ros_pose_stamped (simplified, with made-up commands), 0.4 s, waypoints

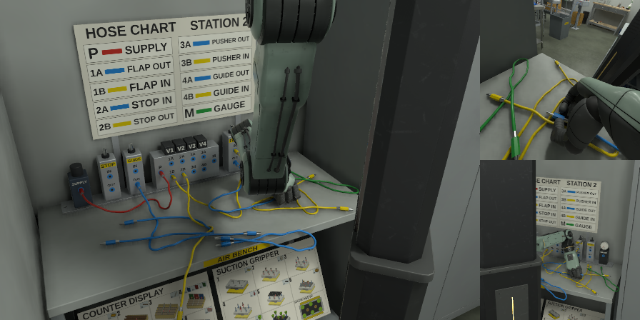R 171 -506 3, -2 -42 -91, -85 48 -20, 5, tips 23 39 129, 24 74 131, 8 52 90, -13 49 80. Base. Camera -57 642 733, 28 -84 -46, -95 -32 0
pose: {position: {x: 0.1712, y: -0.5064, z: 0.0027}, orientation: {x: 0.475, y: -0.853, z: 0.182, w: 0.114}}
gripper: {position: 0.0049}
thumb: {thumb_x: 0.0226, thumb_y: 0.0390, thumb_z: 0.1292}
index: {index_x: 0.0242, index_y: 0.0737, index_z: 0.1307}
middle: {middle_x: 0.0077, middle_y: 0.0524, middle_z: 0.0901}
ring: {ring_x: -0.0134, ring_y: 0.0485, ring_z: 0.0802}
base: {forward: 0.0000, left: 0.0000, turn_left: 0.000}

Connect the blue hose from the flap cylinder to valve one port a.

pose: {position: {x: 0.1714, y: -0.5065, z: -0.0003}, orientation: {x: 0.475, y: -0.854, z: 0.182, w: 0.113}}
gripper: {position: 0.0024}
thumb: {thumb_x: 0.0226, thumb_y: 0.0420, thumb_z: 0.1281}
index: {index_x: 0.0243, index_y: 0.0724, index_z: 0.1303}
middle: {middle_x: 0.0076, middle_y: 0.0523, middle_z: 0.0900}
ring: {ring_x: -0.0134, ring_y: 0.0485, ring_z: 0.0806}
